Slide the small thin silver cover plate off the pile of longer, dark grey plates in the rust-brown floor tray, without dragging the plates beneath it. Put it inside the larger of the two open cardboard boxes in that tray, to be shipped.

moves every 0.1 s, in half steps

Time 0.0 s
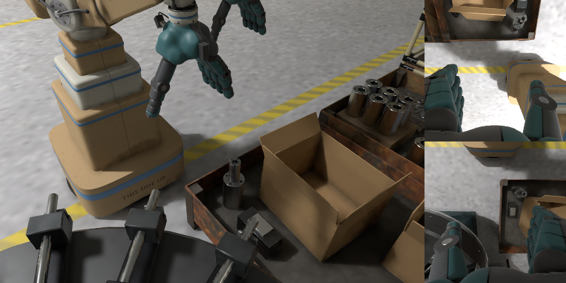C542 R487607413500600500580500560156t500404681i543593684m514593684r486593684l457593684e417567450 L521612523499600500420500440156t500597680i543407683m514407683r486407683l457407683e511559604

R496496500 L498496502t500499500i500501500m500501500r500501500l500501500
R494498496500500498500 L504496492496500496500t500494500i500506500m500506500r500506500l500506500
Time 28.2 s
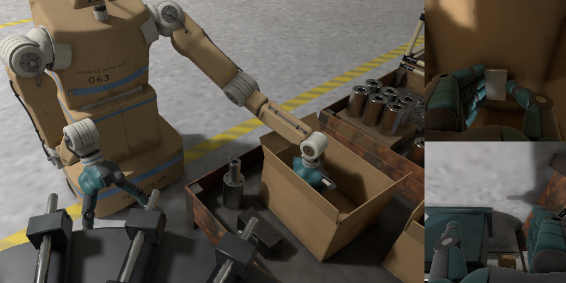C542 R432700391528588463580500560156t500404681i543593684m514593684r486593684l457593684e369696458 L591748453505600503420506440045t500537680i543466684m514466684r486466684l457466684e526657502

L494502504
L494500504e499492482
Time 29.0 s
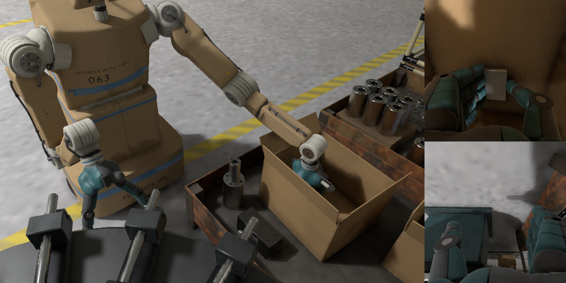C542 R432700391528588463580500560156t500404681i543593684m514593684r486593684l457593684e369696458 L591751453505600504420506440045t500537680i543467684m514466684r486466684l457467684e526656500

L494494504
L494494504
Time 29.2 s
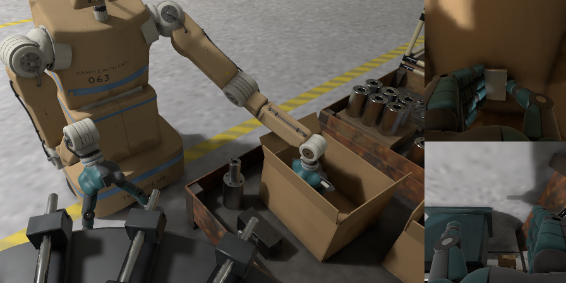C542 R432700391528588463580500560156t500404681i543593684m514593684r486593684l457593684e369696458 L591751453505600504420506440045t500537680i543467684m514467684r486467684l457467684e526656500

L494496504
L494496504
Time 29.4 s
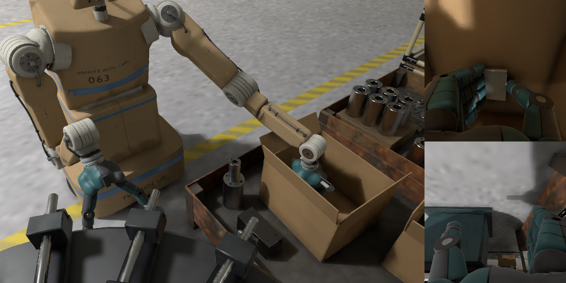C542 R432700391528588463580500560156t500404681i543593684m514593684r486593684l457593684e369696458 L591751453505600504420506440045t500537680i543467684m514467684r486467684l457467684e526656500

L494492504
hold
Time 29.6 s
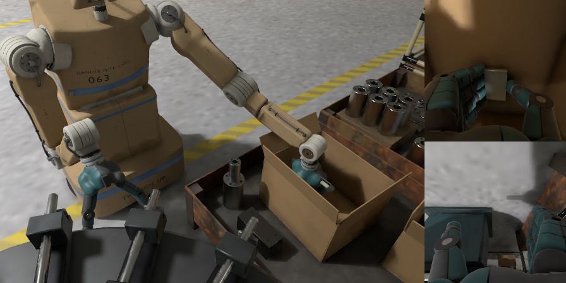C542 R432700391528588463580500560156t500404681i543593684m514593684r486593684l457593684e369696458 L591751453505600503420506440045t500537680i543467684m514467684r486467684l457467684e526656500

L496492502
hold
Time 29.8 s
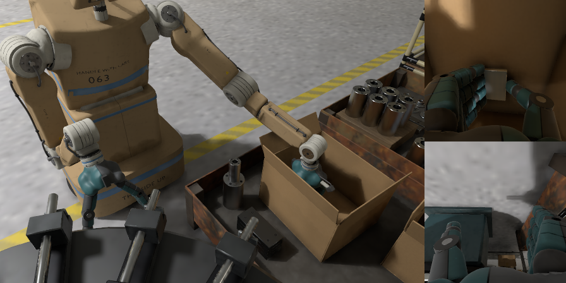C542 R432700391528588463580500560156t500404681i543593684m514593684r486593684l457593684e369696458 L591751453505600504420506440045t500537680i543467684m514467684r486467684l457467684e526656500

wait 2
Lt500493499i500504499m500504499r500504499l500504499
Lt500498500i500501500m500501500r500501500l500501500
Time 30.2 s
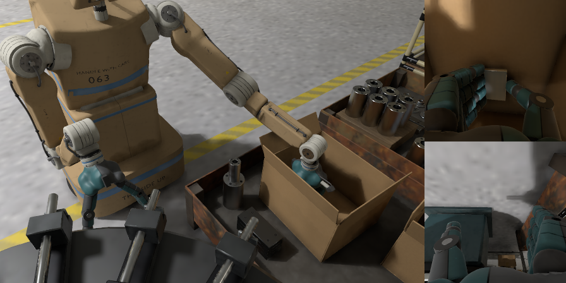C542 R432700391528588463580500560156t500404681i543593684m514593684r486593684l457593684e369696458 L591751453505600504420506440045t500537680i543467684m514466684r486466684l457467684e526655499

Lt500501500i500499500m500499500r500499500l500499500
Lt500501500i500498500m500498500r500498500l500498500
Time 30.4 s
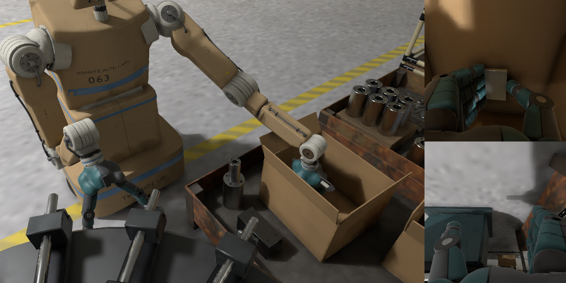C542 R432700391528588463580500560156t500404681i543593684m514593684r486593684l457593684e369696458 L591751453505600504420506440047t500538680i543466684m514466684r486466684l457466684e526655499

Lt500502500i500498500m500498500r500498500l500498500
L494490502t500503500i500497500m500497500r500497500l500497500
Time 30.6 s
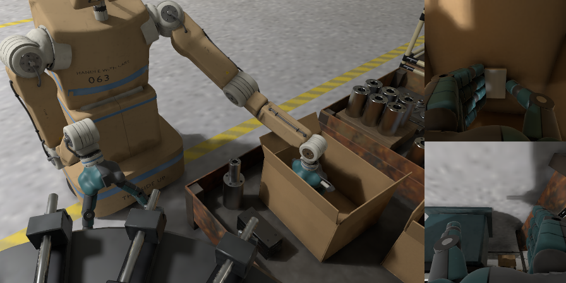C542 R432700391528588463580500560156t500404681i543593684m514593684r486593684l457593684e369696458 L591751453505600504420506440048t500539680i543465684m514465684r486465684l457465684e526655499

L496478502t500508500i500493500m500493500r500493500l500493500
L500466500t500513500i500488500m500488500r500488500l500488500
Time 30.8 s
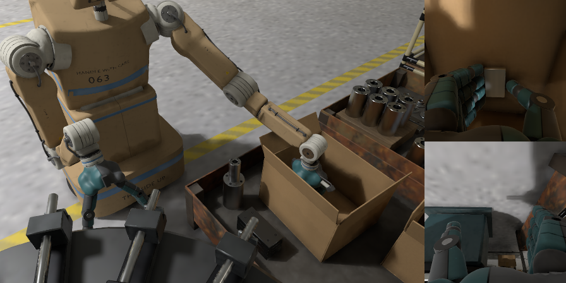C542 R432700391528588463580500560156t500404681i543593684m514593684r486593684l457593684e369696458 L591750453505600504420506440053t500541680i543462684m514462684r486462684l457462684e526656501

L502458500500498500500t500512500i500488500m500488500r500488500l500488500
L502452498
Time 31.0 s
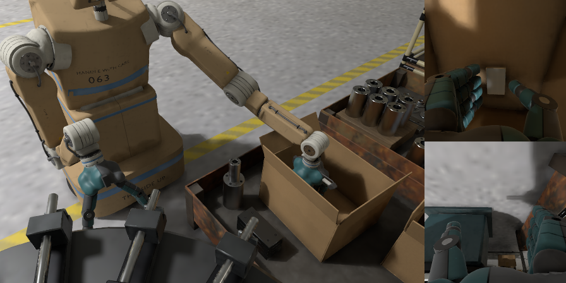C542 R432700391528588463580500560156t500404681i543593684m514593684r486593684l457593684e369696458 L592746453505600504420506440067t500547680i543455684m514455684r486455684l457455684e527657502

L504448498500500498500
L506446496498500498500t500503500
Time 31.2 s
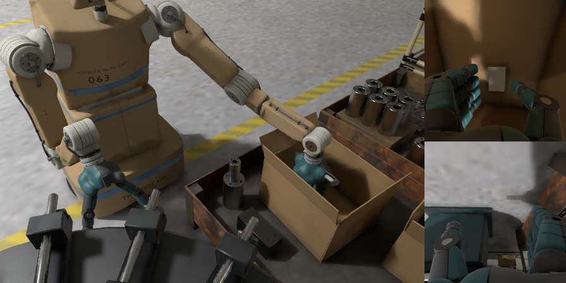C542 R432700391528588463580500560156t500404681i543593684m514593684r486593684l457593684e369696458 L592740452506600503420507440074t500551680i543451684m514451684r486451684l457451684e527657504

L506442494496500498500
L506438494494500496500
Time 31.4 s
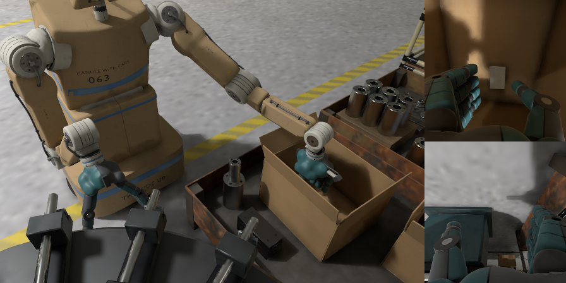C542 R432700391528588463580500560156t500404681i543593684m514593684r486593684l457593684e369696458 L593735451507600502421507440075t500552680i543451684m514451684r486451684l457451684e528657506

L508436496494500496500
L506436498494500496500
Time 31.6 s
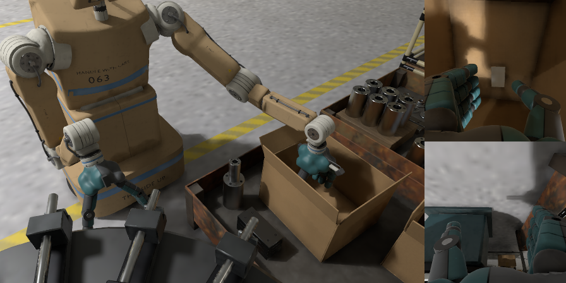C542 R432700391528588463580500560156t500404681i543593684m514593684r486593684l457593684e369696458 L594728450509600500421507439076t500552680i543451684m514451684r486451684l457451684e529657509

L508432498492500496500
L508432498490500496500
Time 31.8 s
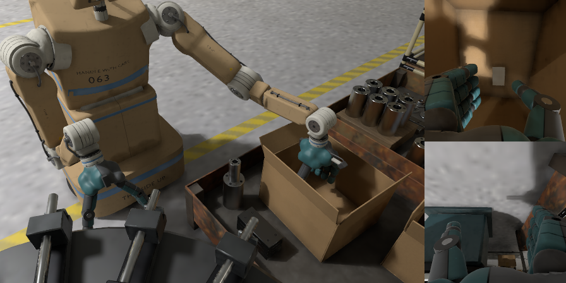C542 R432700391528588463580500560156t500404681i543593684m514593684r486593684l457593684e369696458 L595721450511599497421506439076t500552680i543451684m514451684r486451684l457451684e531657513

L508434496490500494500
L506434494490500494500
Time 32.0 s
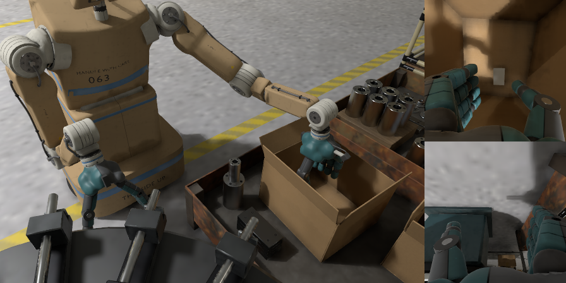C542 R432700391528588463580500560156t500404681i543593684m514593684r486593684l457593684e369696458 L596714449513599493421506439076t500552680i543451684m514451684r486451684l457451684e532656516

L504434496488500495500
L504436496488500493500
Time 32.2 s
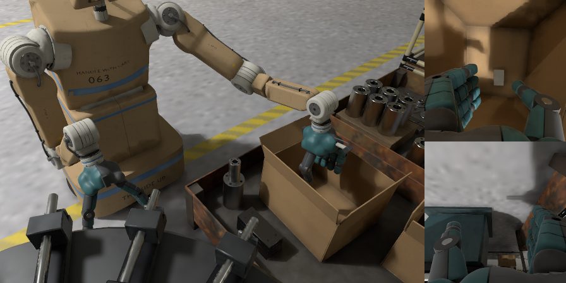C542 R432700391528588463580500560156t500404681i543593684m514593684r486593684l457593684e369696458 L597707448516598488421505439076t500552680i543451684m514451684r486451684l457451684e534655519

L504438496488500493500
L502440498488500495500
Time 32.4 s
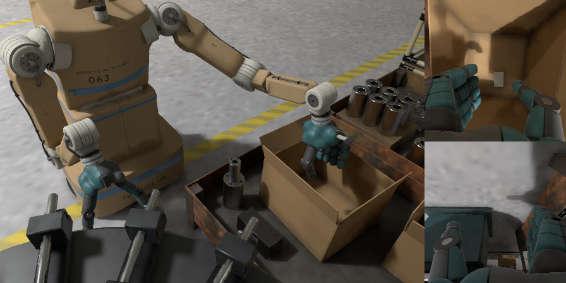C542 R432700391528588463580500560156t500404681i543593684m514593684r486593684l457593684e369696458 L598700448519597484421505438076t500552680i543451684m514451684r486451684l457451684e535654523

L502444498488502495500
L504446498488502495500
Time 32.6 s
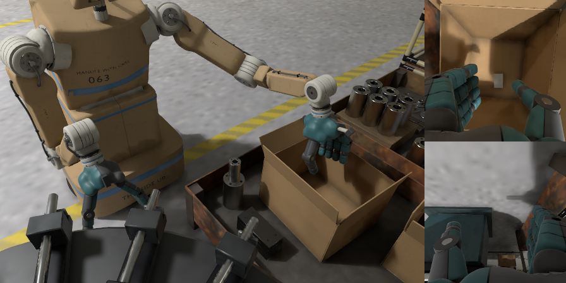C542 R432700391528588463580500560156t500404681i543593684m514593684r486593684l457593684e369696458 L598695447521595479421504439076t500552680i543451684m514451684r486451684l457451684e537652526

L504450500490500494500
L502454500490500494500
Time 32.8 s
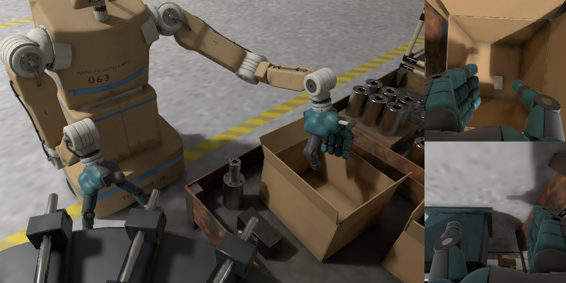C542 R432700391528588463580500560156t500404681i543593684m514593684r486593684l457593684e368696458 L599689447523594475421503439076t500552680i543451684m514451684r486451684l457451684e538650529

L500460498490502496500
L500466498492502496500
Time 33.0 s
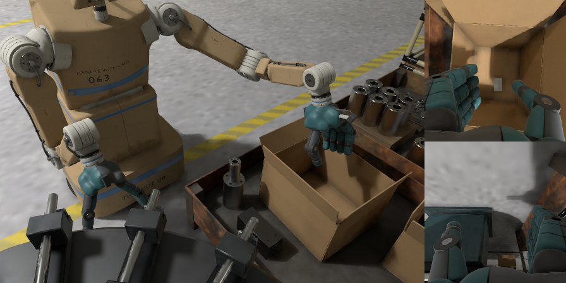C542 R432700391528588463580500560156t500404681i543593684m514593684r486593684l457593684e368696458 L599685447524593472421502439076t500552680i543451684m514451684r486451684l457451684e539649532

L498478498
hold
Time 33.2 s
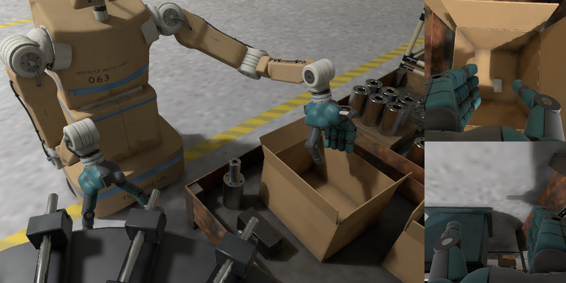C542 R432700391528588463580500560156t500404681i543593684m514593684r486593684l457593684e368696458 L599683447525592470421502439076t500552680i543451684m514451684r486451684l457451684e540648533

hold
hold
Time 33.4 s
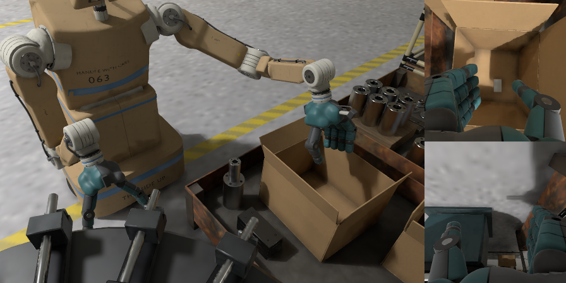C542 R432700391528588463580500560156t500404681i543593684m514593684r486593684l457593684e369696458 L599683447525592470421502439076t500552680i543451684m514451684r486451684l457451684e540648533

L498482502498500498500t500506500i500495500m500495500r500495500l500495500
L498468504494500496500t500511500i500489500m500489500r500489500l500489500
